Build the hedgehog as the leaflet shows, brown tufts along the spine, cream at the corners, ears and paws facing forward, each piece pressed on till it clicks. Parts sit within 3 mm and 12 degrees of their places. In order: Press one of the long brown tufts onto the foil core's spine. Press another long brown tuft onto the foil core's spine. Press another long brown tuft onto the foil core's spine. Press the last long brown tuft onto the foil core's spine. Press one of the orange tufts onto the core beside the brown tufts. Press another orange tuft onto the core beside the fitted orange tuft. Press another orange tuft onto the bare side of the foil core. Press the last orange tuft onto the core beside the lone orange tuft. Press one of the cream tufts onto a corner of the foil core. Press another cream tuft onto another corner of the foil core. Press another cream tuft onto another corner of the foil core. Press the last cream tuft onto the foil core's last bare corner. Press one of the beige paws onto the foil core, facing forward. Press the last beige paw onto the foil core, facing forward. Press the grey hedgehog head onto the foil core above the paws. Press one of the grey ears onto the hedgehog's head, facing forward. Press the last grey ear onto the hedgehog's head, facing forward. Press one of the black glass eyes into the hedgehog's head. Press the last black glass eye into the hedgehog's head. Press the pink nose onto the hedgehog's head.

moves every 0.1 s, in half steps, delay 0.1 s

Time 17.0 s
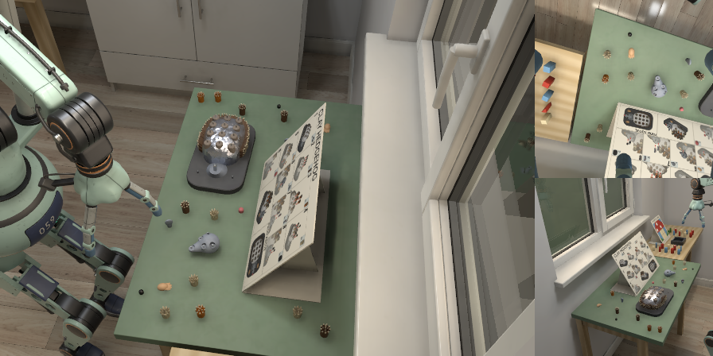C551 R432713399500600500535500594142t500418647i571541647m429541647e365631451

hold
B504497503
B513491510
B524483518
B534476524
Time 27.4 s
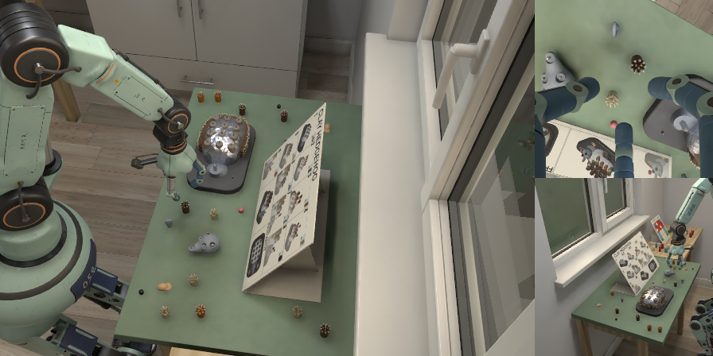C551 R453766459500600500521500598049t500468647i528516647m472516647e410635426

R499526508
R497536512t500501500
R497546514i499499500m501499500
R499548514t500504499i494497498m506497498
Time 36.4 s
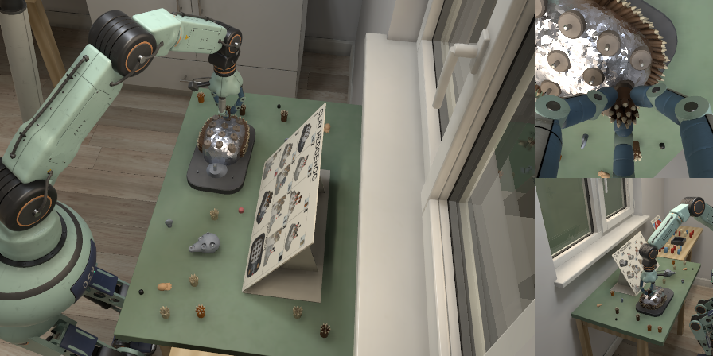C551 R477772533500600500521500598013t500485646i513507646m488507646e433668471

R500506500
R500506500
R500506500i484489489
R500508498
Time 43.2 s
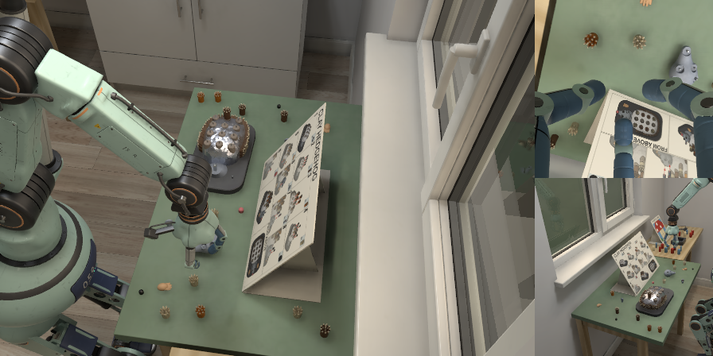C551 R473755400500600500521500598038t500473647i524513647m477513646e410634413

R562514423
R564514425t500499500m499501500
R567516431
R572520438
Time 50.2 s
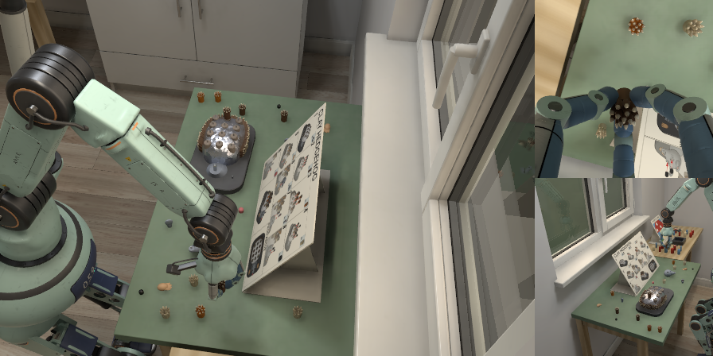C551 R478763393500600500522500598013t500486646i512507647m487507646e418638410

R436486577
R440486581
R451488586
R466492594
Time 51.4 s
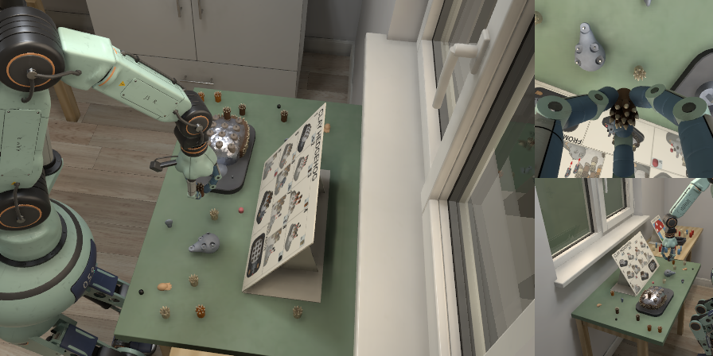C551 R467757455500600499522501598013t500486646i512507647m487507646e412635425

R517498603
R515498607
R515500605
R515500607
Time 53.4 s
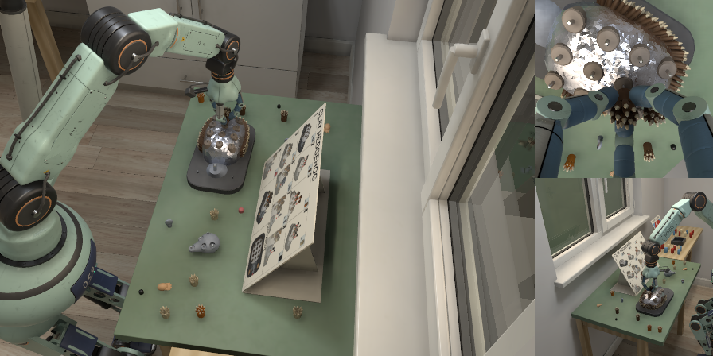C551 R477770525500600501521499598013t500486646i513507647m487508646e432662465

R498500498
R496502496
hold
R498502500
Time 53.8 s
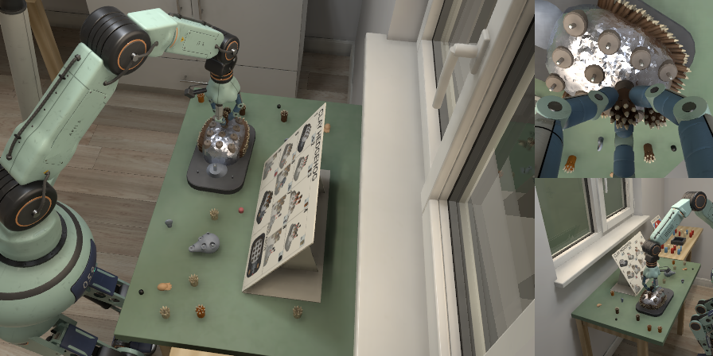C551 R476770524500600501521499598013t500486646i513507647m487508646e432661465

R500504500
R500506500
R500506500
R500506500
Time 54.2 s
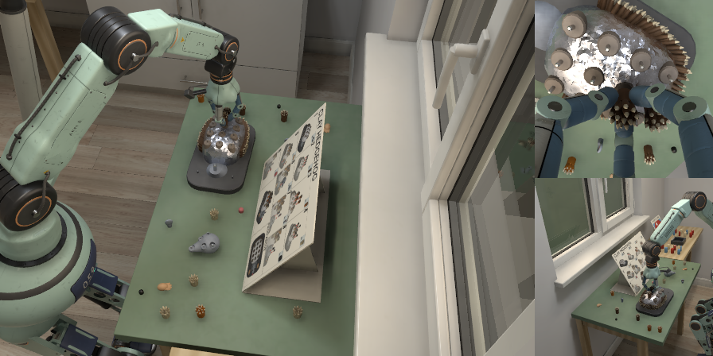C551 R476771524500600501521499598013t500486646i513507647m487508646e432662465

R500506500
R500506500
R500506500
R500506500
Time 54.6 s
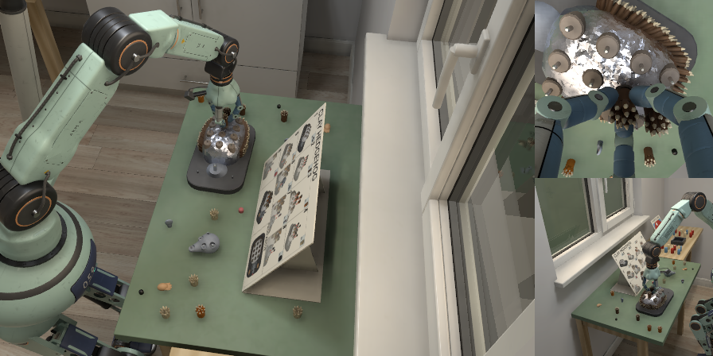C551 R476773524500600501521499598013t500486646i513507647m487508646e432662466

R500506500
R500508500
R500510498t501516492i480489488m516488490
R500500500t501518490i477488485m519486487
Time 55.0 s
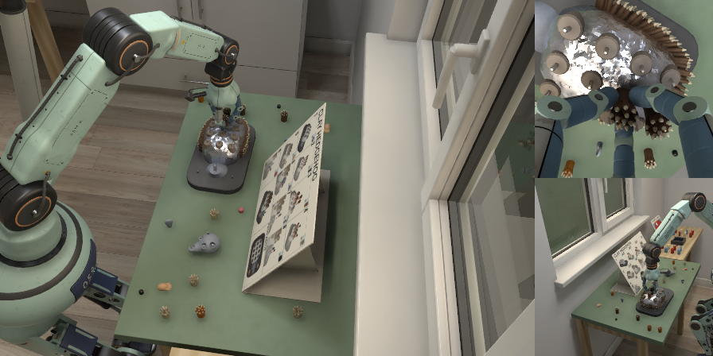C551 R476773524500600501521499598013t500486646i513507646m487508646e432663466

Rt501519489i476487484m521485486
Rt501519489m521485485
Rt501519489
Rt501519489
hold
Rt501517490i478488485m519486486
R502500500t501513493i483491490m514489491
Rt501513493
R502498498t501514493i482490490
Rt501516491i480489487m517487488
R500500500t501518490i477487484m520486486
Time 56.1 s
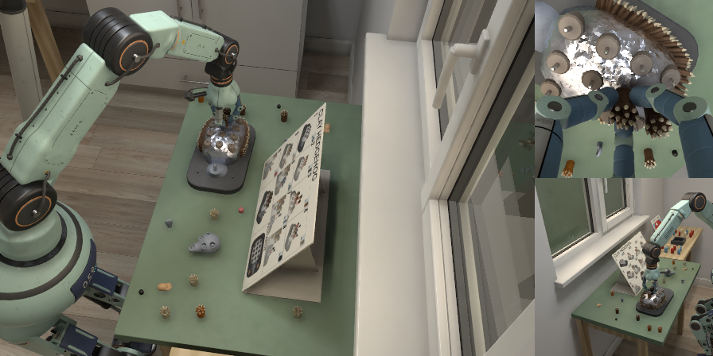C551 R476773524500600501521499598013t500486646i512507646m487507646e432662466

Rt501519489i476487483m521485485
Rt501519489i476487484
Rt501519489
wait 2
Rt501515492i480489488m517488489
R502500498t500506497i492496496m507495496
Rt500499500i501500500m499500500
Rt500497500i502501500m497501500
Rt500495500i503502500m496502500
Rt500489500i509505499m491505500
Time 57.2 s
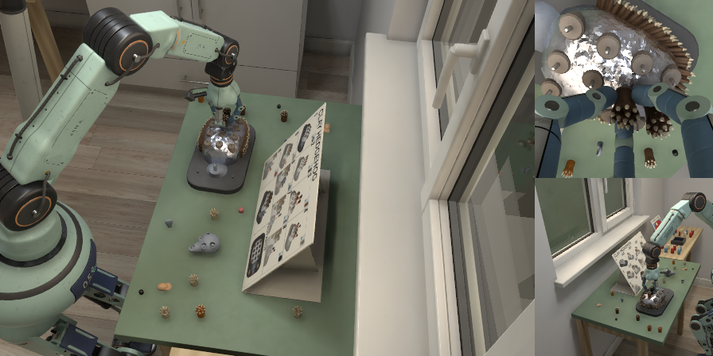C551 R476773524500600501521499598019t500483646i516509647m484509646e432662466

Rt500491500i509506499m493504500
Rt500495500i506504499
Ri502501500
R500494500t500499501
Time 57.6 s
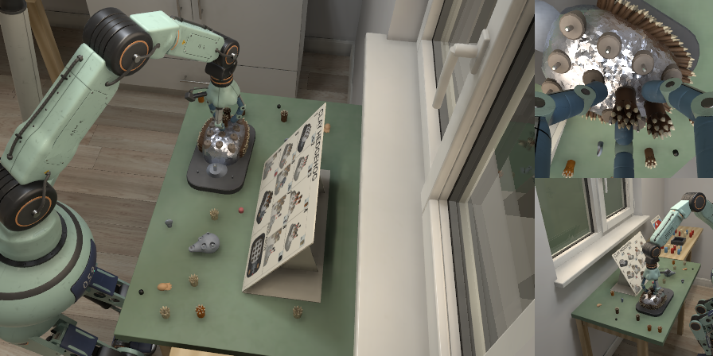C551 R476773524500600501521499598036t500475646i523514646m478513646e432662466

R500486500
R498474500
R498464500t500499500
R500450504
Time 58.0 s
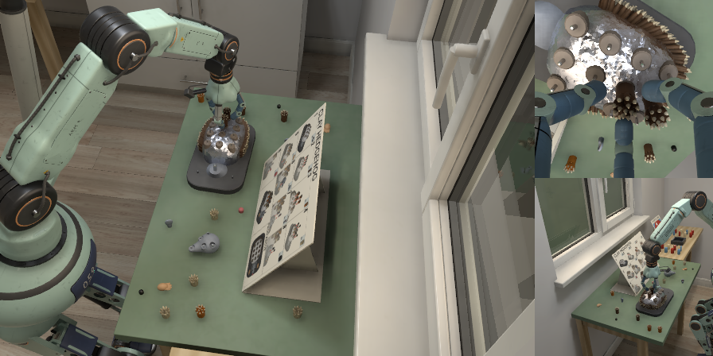C551 R476768524500600501521499598036t500474647i523513646m478513646e431660464

R503440508t500499500i501501501m499501501
R507448525498502500500t500499500
R513464543t500499500m498501500
R515482547m499500500
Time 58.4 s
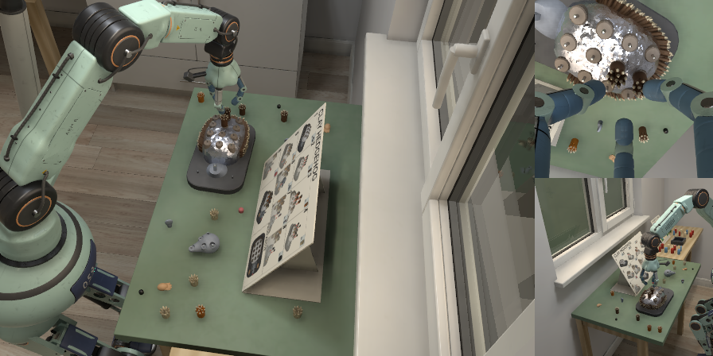C551 R477757529500600500522500598039t500473647i524514647m476514647e429660465

R512492541
R509498529
R506500519
R503500510
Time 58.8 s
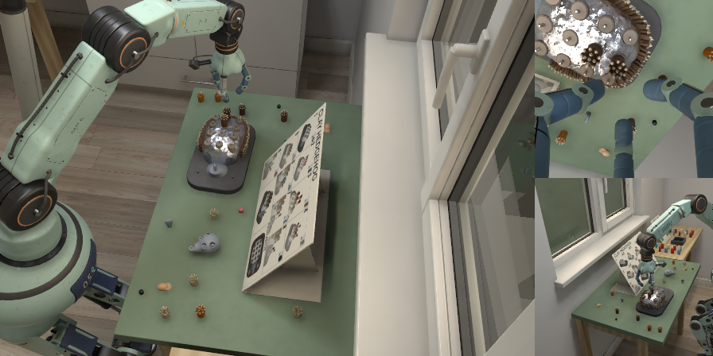C551 R479756536500600500522500598040t500472647i524514647m476514647e431665470

hold
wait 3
R502500498 B500501500
R502500496 B500502500
R500500496 B500503500
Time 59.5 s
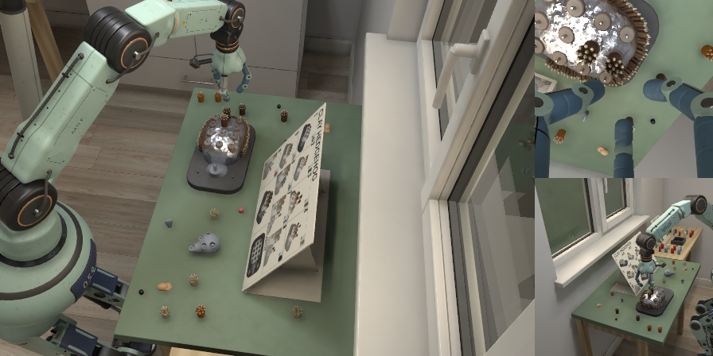C551 R480756537500600500522500598040t500472647i524514647m476514647e431665470

R499500494 B499503500
R499500492 B499504500
R499500490 B500504500
R501500488 B500505500
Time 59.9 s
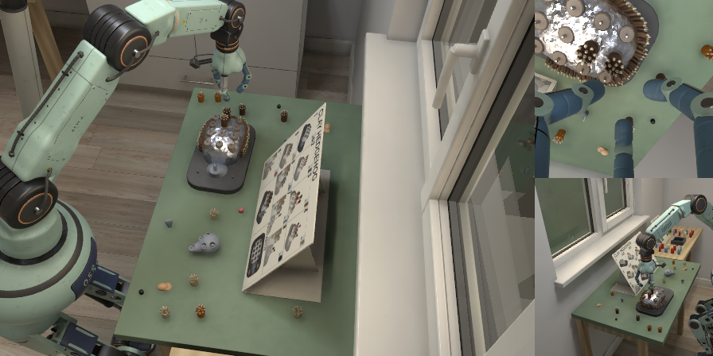C551 R479756537500600500522500598040t500472647i524514647m476514647e431664471

R503500488 B499506500
R501500486 B499507500
R499500486 B499507500
R500500484 B499508500
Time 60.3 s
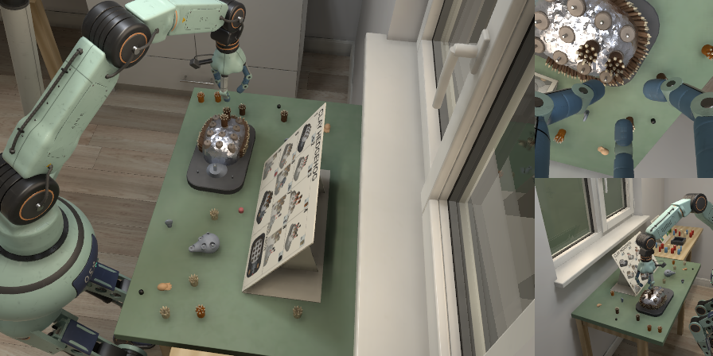C551 R480756536500600500522500598040t500472647i524514647m476514647e430662472

R500500482 B499509500
R498500482 B499509500
R498500482 B499509500
R500498478 B499510501
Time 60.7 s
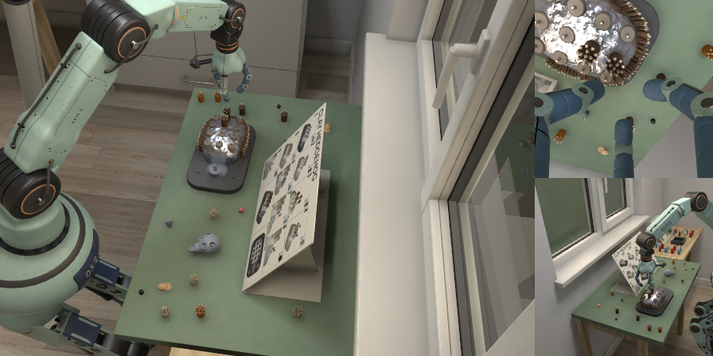C551 R479756537500600500522500598040t500472647i524514647m476514647e430659473

R499500476 B499511501
R500502478 B498512500
R501500476 B498512500
R499498474 B499513500
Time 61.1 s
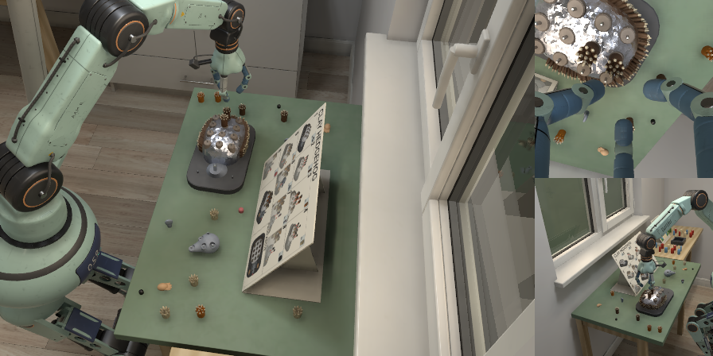C551 R479756536500600500522500598040t500472647i524514647m476514647e430657475

R499500474 B499513500
R501500474 B498514500
R499500472 B498514500
R497500470 B498514500
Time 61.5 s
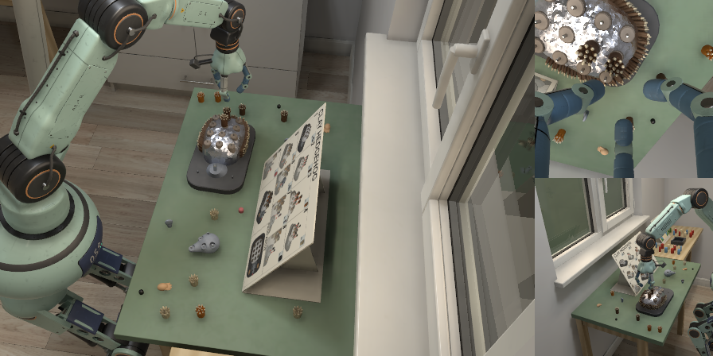C551 R479756536500600500522500598040t500472647i524514647m476514647e429654477

R501500470 B498514500
R501500470 B498515500
R499500468 B499516500
R499500470 B499516500
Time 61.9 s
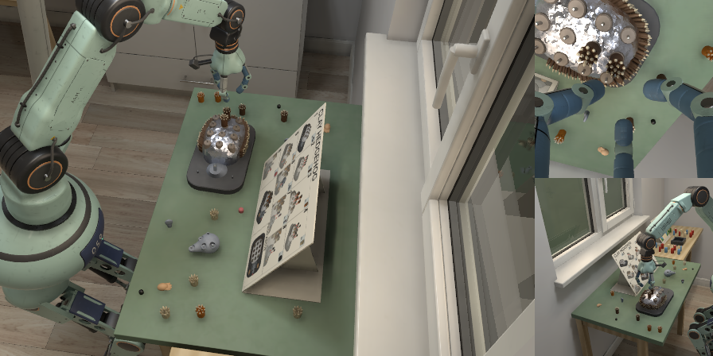C551 R479756536500600500522500598040t500472647i524514647m476514647e428651480

R501500468 B498516501
R500500466 B498516501
R498500466 B498516500
R499500468 B498516500
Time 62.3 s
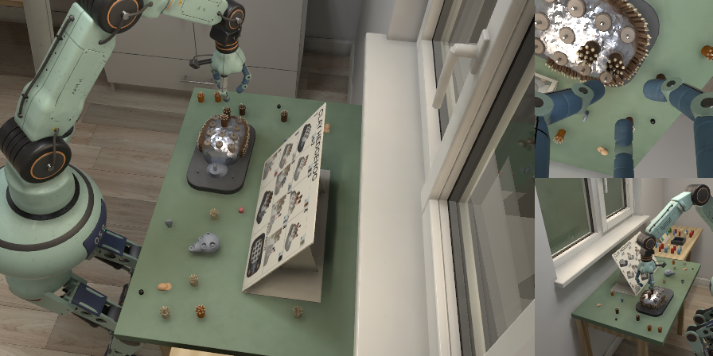C551 R479756536500600500521500598040t500472647i524514647m476514647e427648483

R500500466 B498517500
R498500464 B498517500
R499500468 B498517500
R500498466 B498517500
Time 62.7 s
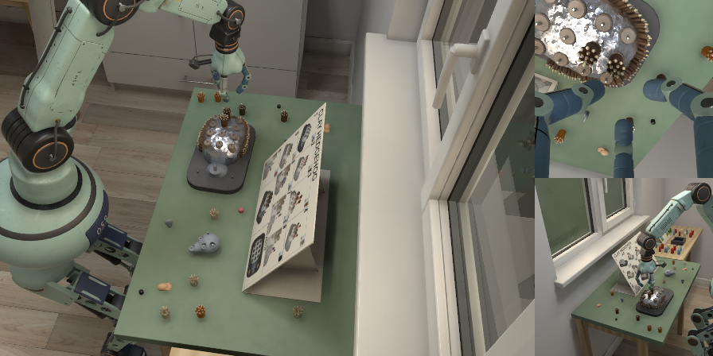C551 R479756536500600500521500598040t500472647i524514647m476514647e426646486

R500498464 B498517500
R498500464 B498517500
R499500466 B498517500
R501500466 B498517501
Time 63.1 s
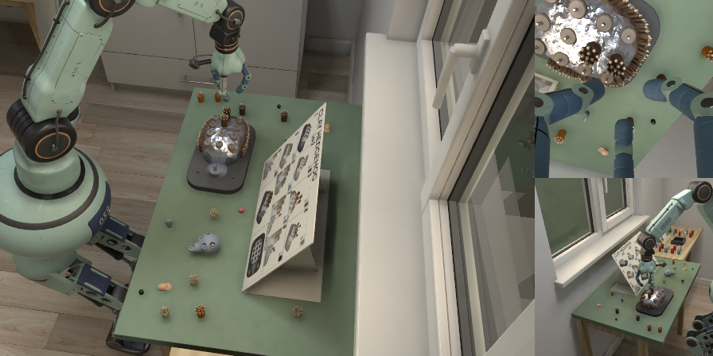C551 R479756536500600500521500598040t500472647i524514647m476514647e424644489

R500500466 B498517501
R499500466 B498517500
R499500466 B498517500
R501500466 B498517500
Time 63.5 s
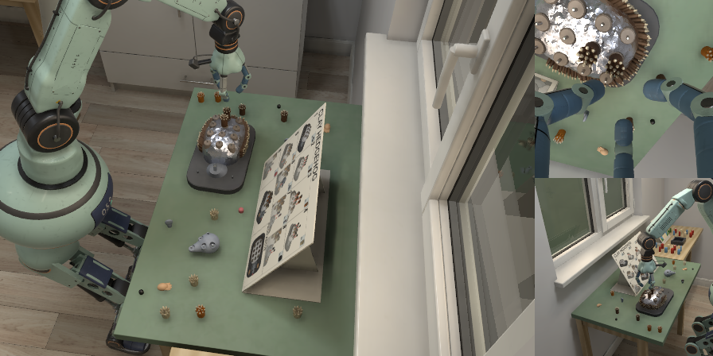C551 R479756536500600500521500598040t500472647i524514647m476514647e423642493

R501500468 B498516500
R499500468 B498516500
R499500468 B498516500
R499500468 B498516500
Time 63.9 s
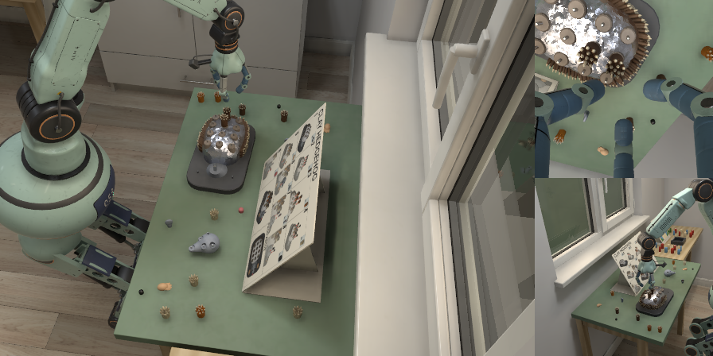C551 R479756536500600500521500598040t500472647i524514647m476514647e422640497

R501500470 B498515500
R501500470 B498515500
R499500470 B498515500
R499500472 B499514501
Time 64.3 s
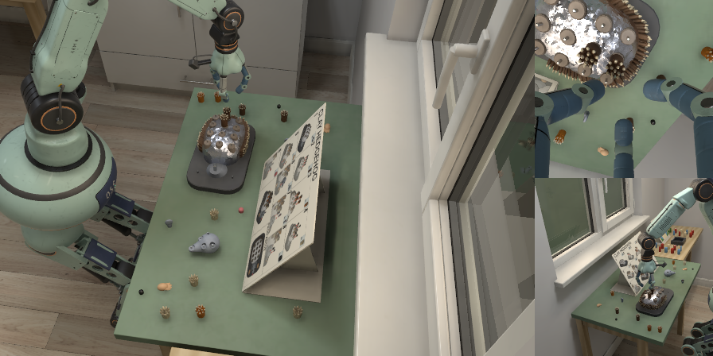C551 R479756536500600500521500598040t500472647i524514647m476514647e420639501

R499500470 B499514501
R499500472 B498513500
R499500474 B498513500
R500500476 B499512500
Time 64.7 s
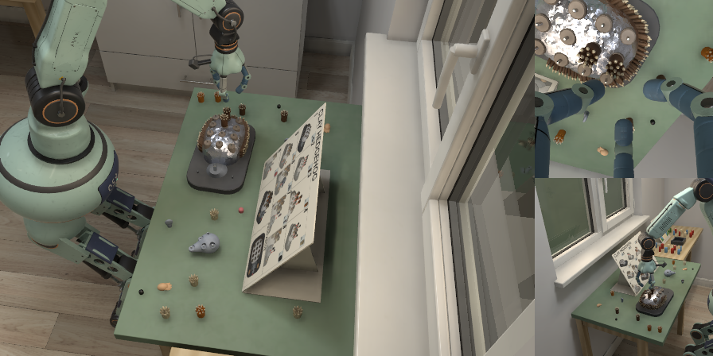C551 R479756536500600500521500598040t500472647i524514647m476514647e419638505

R502500476 B499512500
R500500478 B499511500
R498500480 B499511500
R500500480 B498510500
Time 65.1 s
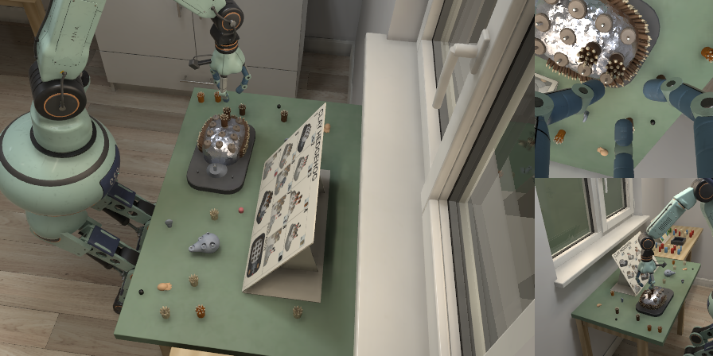C551 R479756536500600500521500598040t500472647i524514647m476514647e418638508

R500500480 B498509500
R500500480 B499509500
R500500482 B499508500
R501500486 B499508500
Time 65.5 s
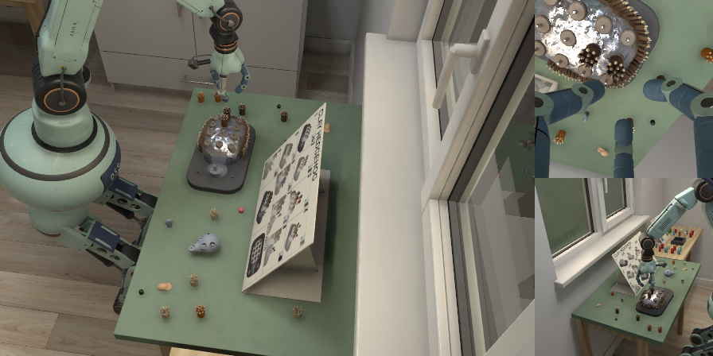C551 R479756536500600500521500598040t500472647i524514647m476514647e417637510

R499498486 B499507500
R499500488 B500506500
R501500488 B500505500
R501500490 B499505500
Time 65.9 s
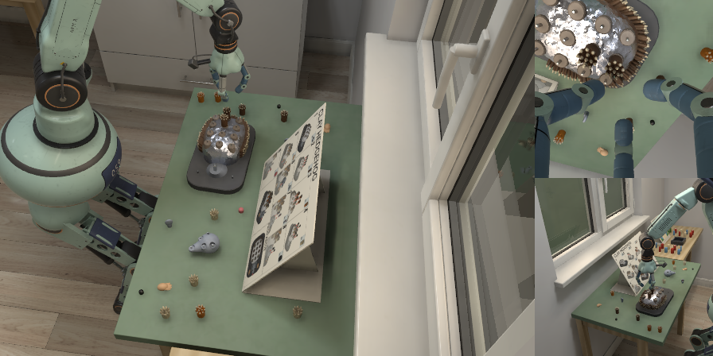C551 R479756536500600500521500598040t500472647i524514647m476514647e417637512

R499500492 B499505500
R499500494 B500504500
R501500494 B500503500
R501500494
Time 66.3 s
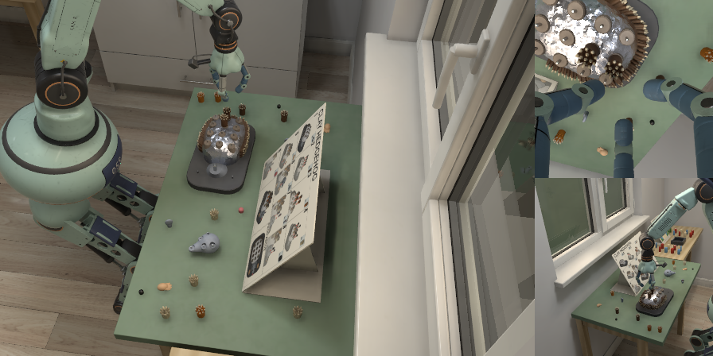C551 R479756536500600500521500598040t500472647i524514647m476514647e416637514

B500501500
R498500498
hold
hold
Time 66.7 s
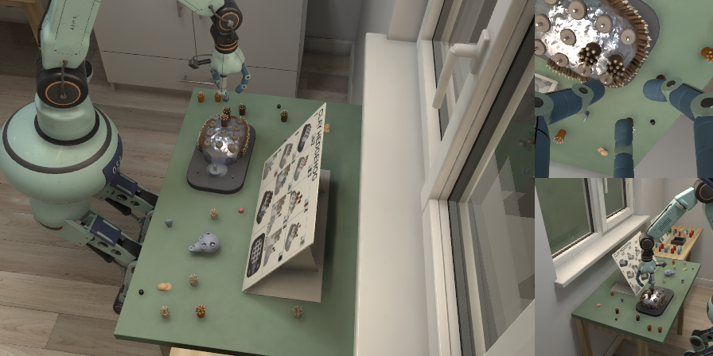C551 R479756536500600500521500598040t500472647i524514647m476514647e416637514

R503502506500510500500
R506504516500522500500
R511506531500526500500
R517508545500528500500
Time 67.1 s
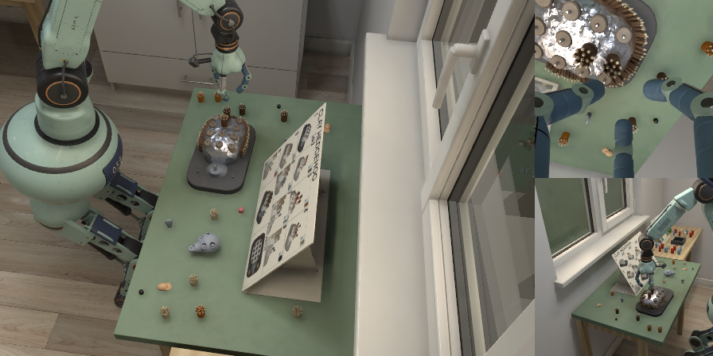C551 R480756538500600500532500595040t500472647i524514647m476514647e418638515

R522512560500530500500
R527520572502532500500t500501500i499499500m501500500
R527536568502534500500
R522550558500534500500
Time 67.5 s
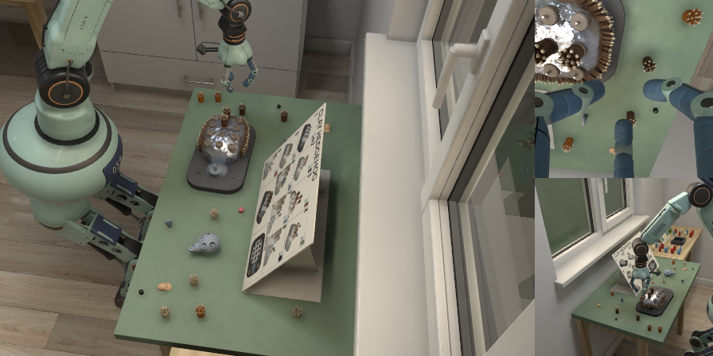C551 R485760552500600500553500585039t500473647i524514647m476514647e427643523

R512564535500530500500
R504574518502530498500
R500568504502528498500
R500552500502522500500
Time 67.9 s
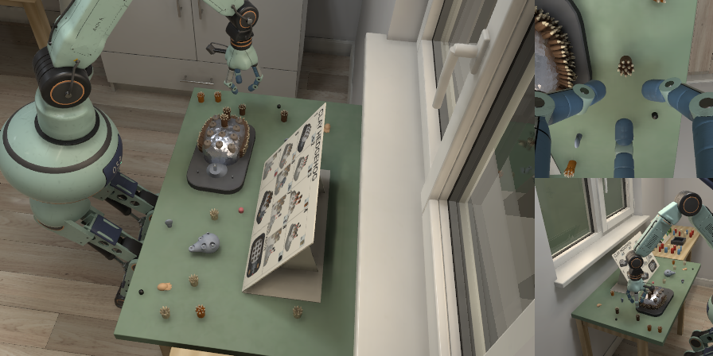C551 R487775559500600499572501570038t500473647i523513647m477514647e436651529

R500536498502512500500
R502522500
R500510500
hold
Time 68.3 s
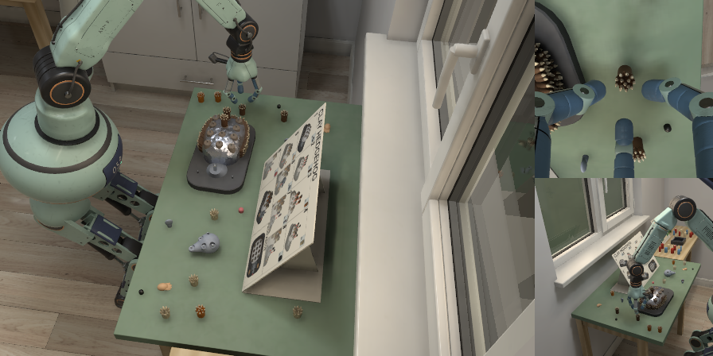C551 R487782559500600500577500564038t500473647i523513647m477514647e439653530

R500500500
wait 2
R500506500
R500514500
R500528502
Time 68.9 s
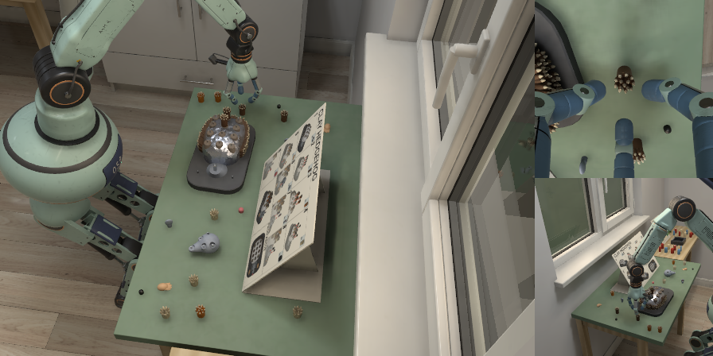C551 R487783559500600500577500564038t500473647i523513647m477514647e439654530

R500540502
R502546502498500498500
R502544502
R500532502500502500500
